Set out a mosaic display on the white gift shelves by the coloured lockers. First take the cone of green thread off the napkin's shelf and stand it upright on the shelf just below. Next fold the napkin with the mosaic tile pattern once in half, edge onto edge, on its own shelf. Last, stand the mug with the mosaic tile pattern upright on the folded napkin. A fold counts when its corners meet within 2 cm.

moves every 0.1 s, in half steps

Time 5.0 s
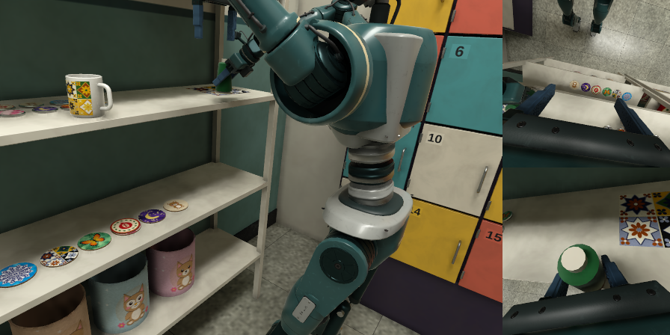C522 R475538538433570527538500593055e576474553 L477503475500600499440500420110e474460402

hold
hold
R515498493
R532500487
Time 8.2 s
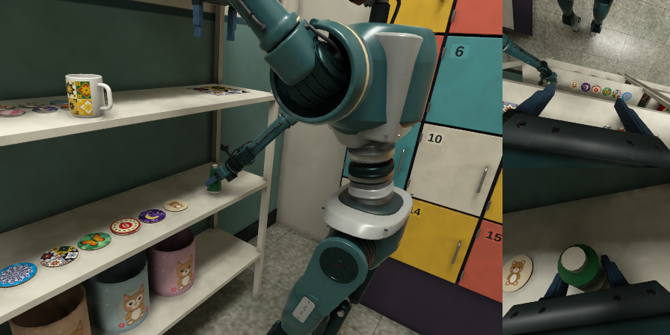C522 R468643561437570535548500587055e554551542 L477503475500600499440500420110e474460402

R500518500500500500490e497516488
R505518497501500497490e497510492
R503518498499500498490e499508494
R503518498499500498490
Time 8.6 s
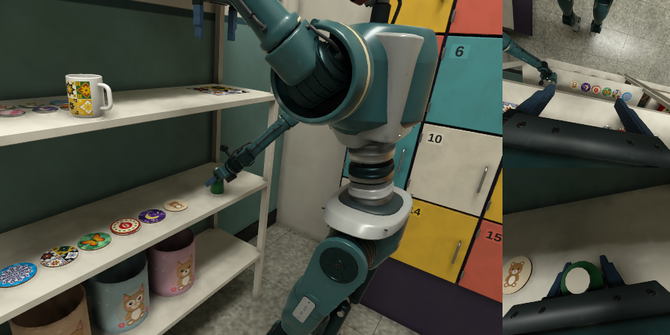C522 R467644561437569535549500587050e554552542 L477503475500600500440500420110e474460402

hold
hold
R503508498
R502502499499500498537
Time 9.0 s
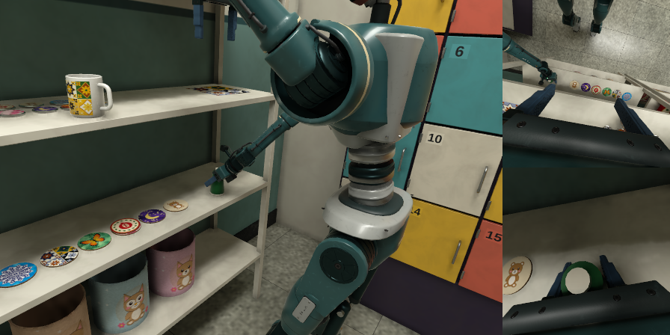C522 R467644561436569535549500587049e554552542 L477503475500600500440500420110e474461402

R503500501
hold
hold
R499498498
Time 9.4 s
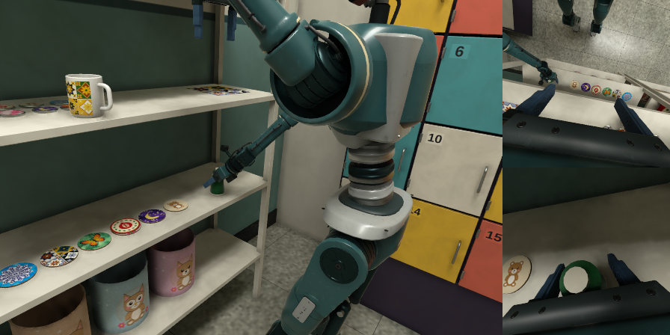C522 R468644561437569535549500587081e555551542 L477503475500600499440500420110e474461402

hold
R502498499
R511490495
R523478488
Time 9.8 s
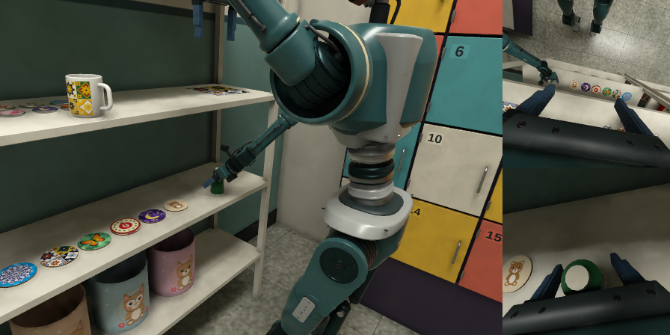C522 R469643561437569535549500587086e555550544 L477503475500600499440500420110e474460402

R542462476
R557450467e543454553
R568440462
R572434460
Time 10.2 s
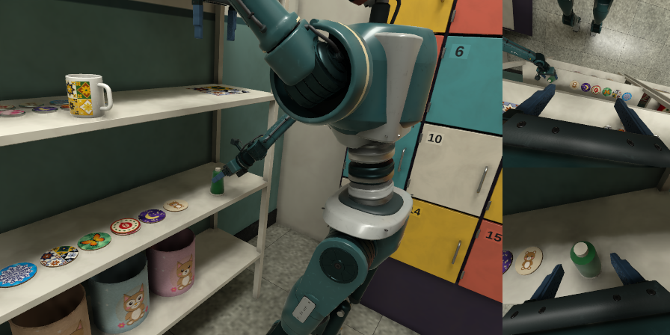C522 R478634555437569535549500587086e564542554 L477503475500600499440500420110e474460402

R571430458
R566426459e548452536
R560420465e542448530
R555416471501500497500e543446527
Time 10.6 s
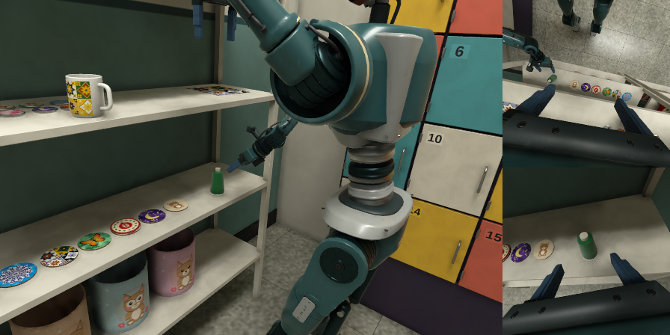C522 R493619546437569535549500587086e575532562 L477503475500600499440500420110e474460402

R545408481500502496500e541440524
R535402492e540438520
R524396504498502497500e540432515
R516396511498504497500e538430512
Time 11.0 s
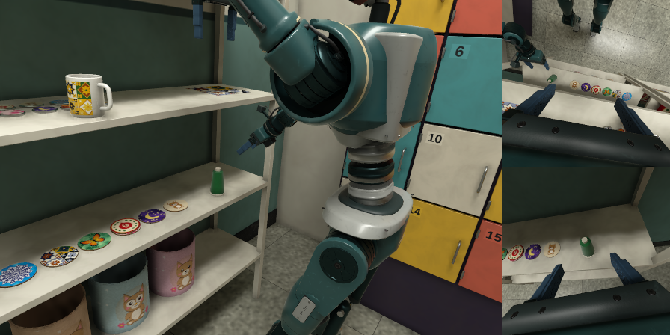C522 R502596543439571535550500587086e584519567 L477503475500600499440500420110e474461402

R513394513497504495500e539428506
R511392514497504495500e539430502
R511394514497504495500e541438498
R510394515498504497500e542442495
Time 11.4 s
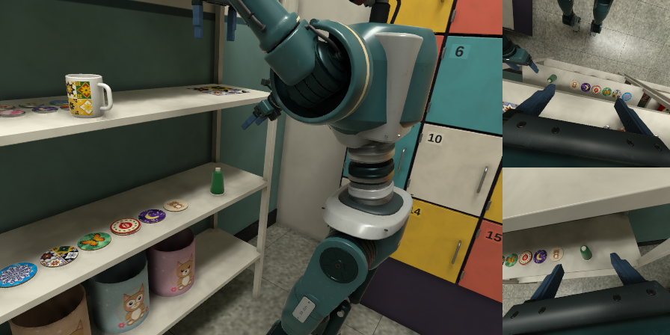C522 R505573546442574535552500585086e593504567 L477503475500600499440500420110e474460402

R508394516498504497500e537444491
R505394520499504494504
R495400529497504492500
R481408542494504490500
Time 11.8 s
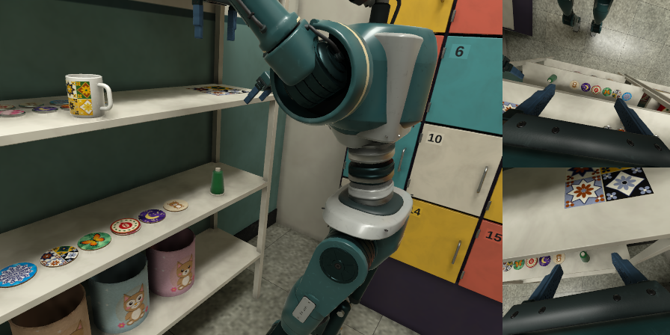C522 R506553549445576536554500584090e600494565 L477503475500600499440500420110e474460402

R466426559491506489500
R453446569490504487500
R443466575490504485500e447478491
R436478580490504485500e432482488
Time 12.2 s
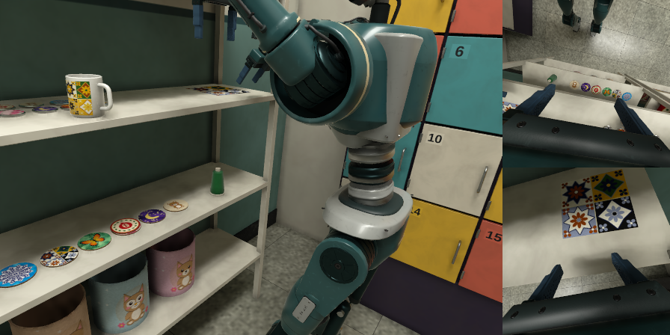C522 R497538565455583531557500582090e595488564 L477503475500600499440500420110e474460402

R433484582490504485500e423492487
R435488581489502486500e415502485
R437488577490502487500
R445490570493502488500
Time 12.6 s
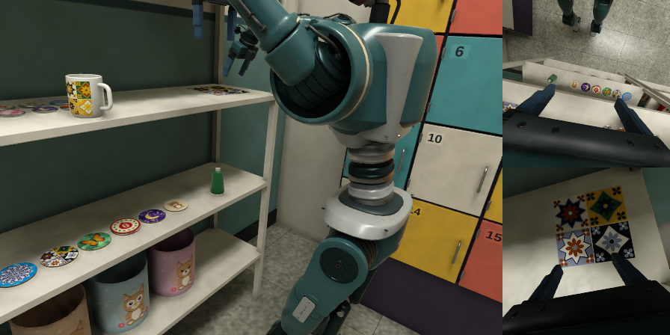C522 R483535582465590525559501581090e577488560 L477503475500600499440500420110e474460402

R457494553496502490500
R470496535499502494500
R487498520
R497500507500502500500
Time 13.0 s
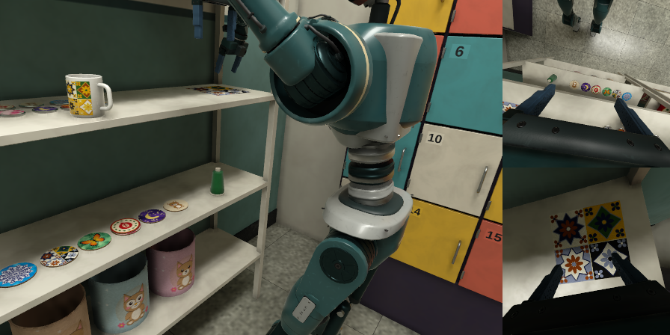C522 R476534590470593522560500580090e564490556 L477503475500600499440500420110e474460402

R501500502
hold
R498502501
R495514503
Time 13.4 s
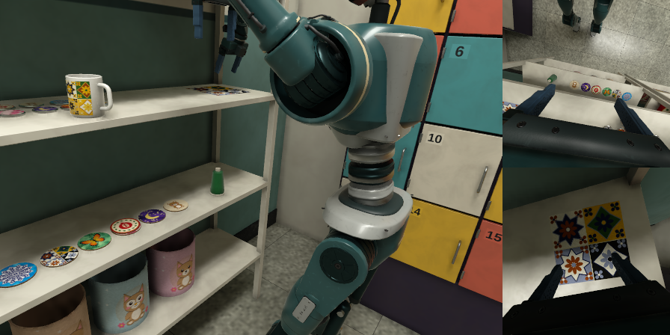C522 R476534590470593523560500580090e564490556 L477503475500600499440500420110e474460402

R491530508
R482552513
R479566515
R484566512e480530498
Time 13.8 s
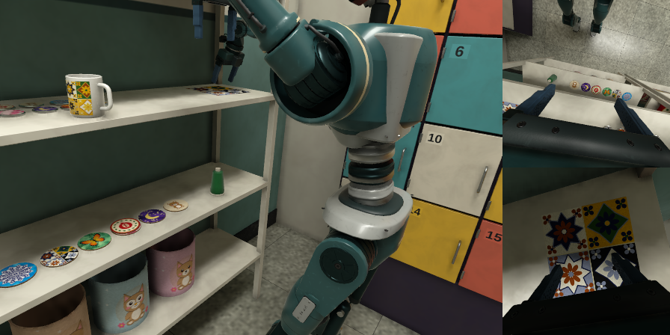C522 R473543592470593523560500580090e561496556 L477503475500600499440500420110e474460402

R491554508e487518498
R497538502e497516502
R499526498e498512504
R498514485500500500500
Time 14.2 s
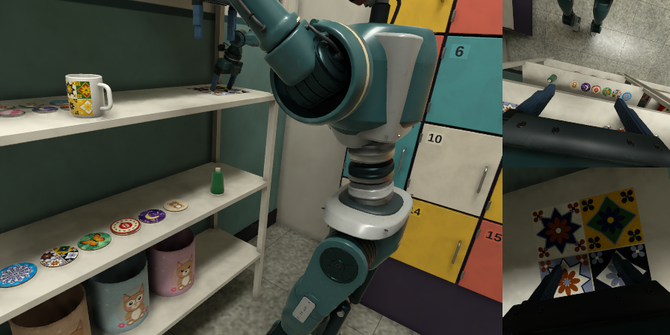C522 R472552593470592523560500580091e559499556 L477503475500600500440500420110e474460402

R493510466
R488510451499498498497
R485510438497498499490
R484510432497498499500
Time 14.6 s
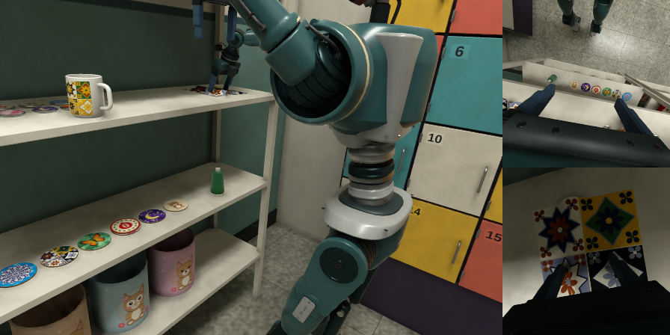C522 R469552583469592523560500580081e560498556 L477503475500600499440500420110e474460402

R484510432497498499510
R484510432e489488490
R485510431e488486489
R484510430497498499497e485490488
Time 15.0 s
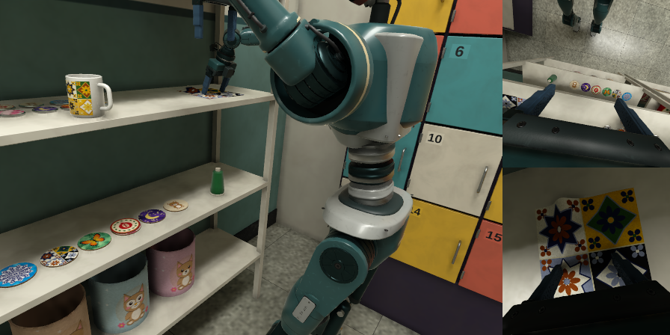C522 R466552569469592523559500581091e558495554 L477503475500600499440500420110e474460402

R485510431e483494487
R487510433e482492486
R485510431499498498500
R485510431
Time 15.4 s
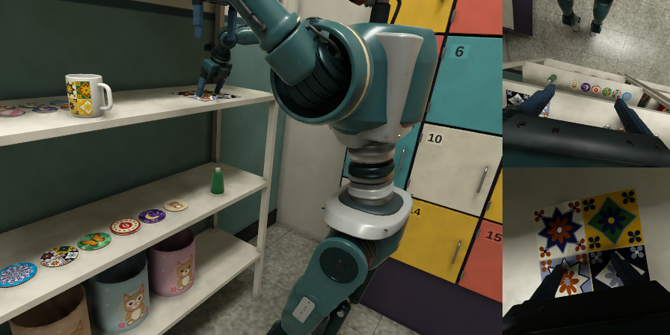C522 R463552555469592523558499581088e554492550 L477503475500600499440500420110e474460402

R485510431497498499500
R484510432
R484512432499498498503
R485512431
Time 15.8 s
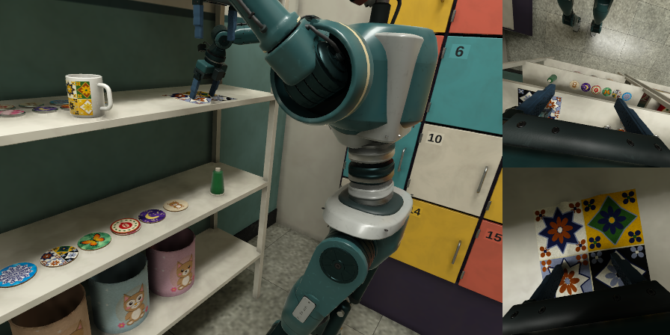C522 R459552541469592523557499582091e549491546 L477503475500600499440500420110e474460402

R485512431e476494473
R485512431497498499497e472494470
R485512434
R487512442
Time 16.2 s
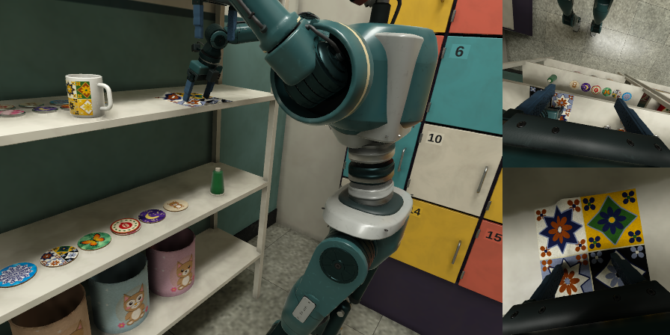C522 R456552528468592522557500582088e544490540 L477503475500600499440500420110e474460402

R490512454
R495512473
hold
R501512497497498499503
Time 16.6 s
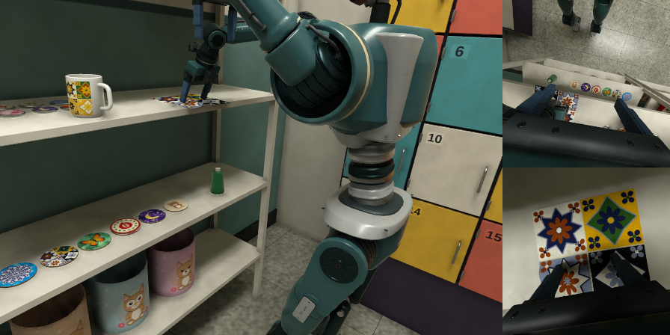C522 R455552523468592522557500582088e542490537 L477503475500600499440500420110e474460402

hold
hold
R500512500498500497497
hold
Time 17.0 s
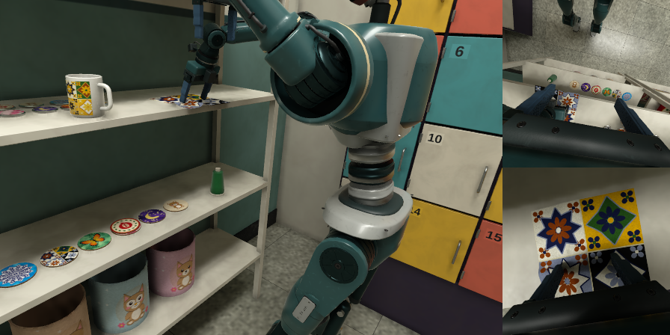C522 R455552523469593522556499583088e542490537 L477503475500600500440500420110e474460402

hold
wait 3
R500512500500500500507
hold
hold
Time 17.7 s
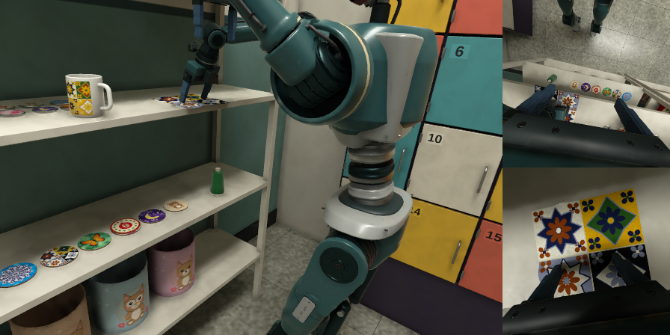C522 R455552523468592522556499583095e542490537 L477503475500600500440500420110e474460402

hold
hold
hold
hold
hold
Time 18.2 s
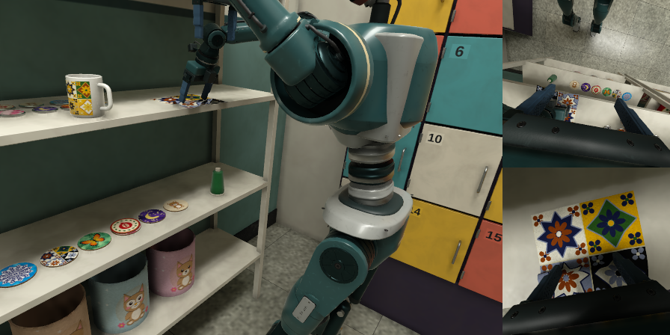C522 R455552523468592522556499583095e542490537 L477503475500600500440500420110e474460402

R501494502 L498504504503498501460
R504476502499500498490 L496510505507494500460
R513456506507494500490 L495516508513488502460
R527448509517486501470e528456506 L496522509518482503460
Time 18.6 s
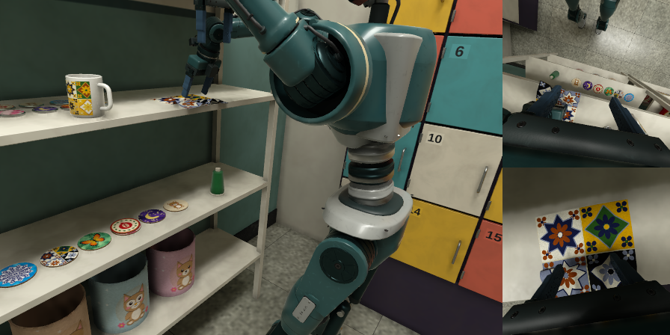C522 R457546524468592524553496585084e543487538 L476506476499600506446505416085e473461400

R537458514525480503500 L496528512524478504460
R541474517529476501500 L494532513526476505463
R541484517531476500500 L492534514528474506500
R541484517530476503500 L491532515529474505500
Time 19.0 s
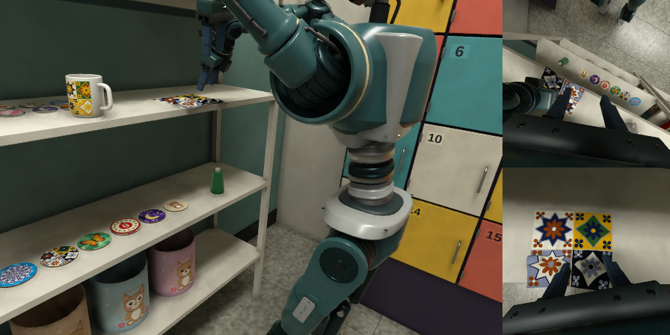C522 R464540527463586535540481590060e551479541 L475512479493597522459517410054e472463393

R544486517530476503500 L492532514528474504500
R543486516529476501500 L491532512526474505500
R541486517531476500500 L491532512526474505500e503502475
R540486515532476502500 L491532512528476504500e505500478
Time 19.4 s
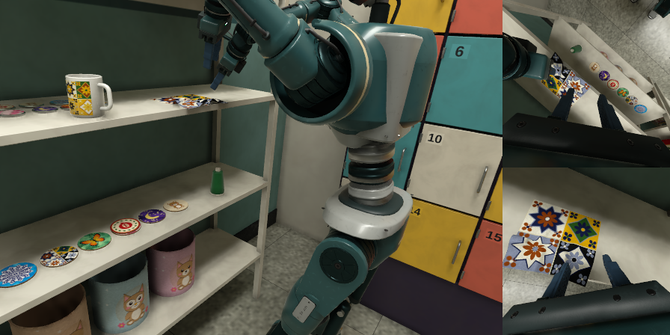C522 R475537531453575547522459588060e560473544 L473519482482589541478537410044e471465387

R539486513530476503500 L491530512529476505500e504500483
R536490513529476501500 L491530512528474506500
R532494510531476500500 L490532511526474505500
R530498507532476502484e526484500 L490532511526474505500e495506503
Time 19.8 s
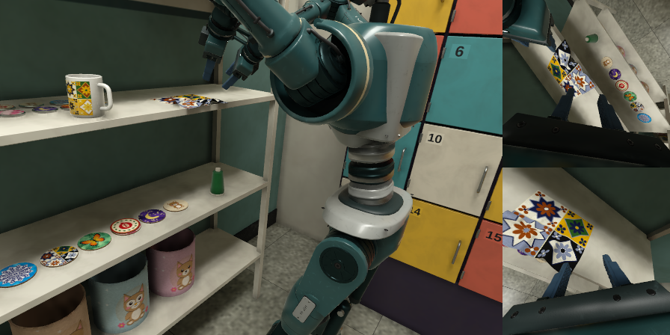C522 R481535533444565552509442581060e567470546 L471525485471580553490552415044e472465384

R526502505530476503500 L490532511526474505500e490512511
R524506504529476501500 L490532511526474505500e486512518
R521510503529476501500 L490530511528474504500
R519512500530476503500 L490530511528474504500
